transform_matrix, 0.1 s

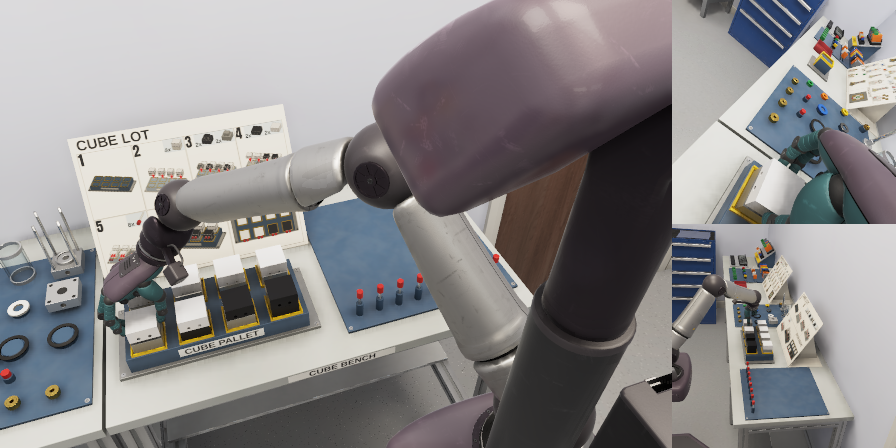R 455 485 896, 1 -1 -100, -1 100 -1, 44, tips 15 17 124, 23 76 125, 6 76 125, -10 42 56, -22 42 51. Base. Camera -199 336 1602, 72 -22 -65, -31 -95 -2
matrix: -1.000 -0.014 0.006 0.455 -0.014 1.000 -0.006 0.485 -0.006 -0.006 -1.000 0.896; gripper: 0.044; thumb: 0.015 0.017 0.124; index: 0.023 0.076 0.125; middle: 0.006 0.076 0.125; ring: -0.010 0.042 0.056; little: -0.022 0.042 0.051
base: 0.000 0.000 0.000

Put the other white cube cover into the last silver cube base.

matrix: -1.000 -0.014 0.007 0.455 -0.014 1.000 -0.006 0.485 -0.007 -0.006 -1.000 0.889; gripper: 0.031; thumb: 0.015 0.021 0.124; index: 0.023 0.075 0.125; middle: 0.006 0.075 0.125; ring: -0.011 0.042 0.056; little: -0.021 0.041 0.052
